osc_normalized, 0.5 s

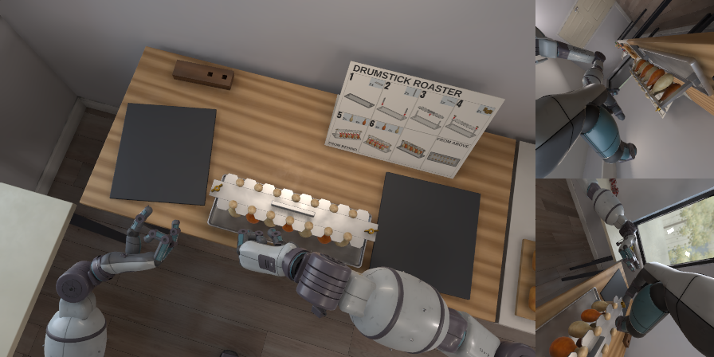R 542 65 273, 57 19 -80, -31 95 0, 18, tips 21 31 153, 23 85 155, 9 55 93. L 513 319 230, 95 -16 25, 16 99 1, 36, tips 22 -19 153, 21 -97 155, 8 -55 93. Base. Camera 418 12 1216, 27 8 -96, 28 -96 0

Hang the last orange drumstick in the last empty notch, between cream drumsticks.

done
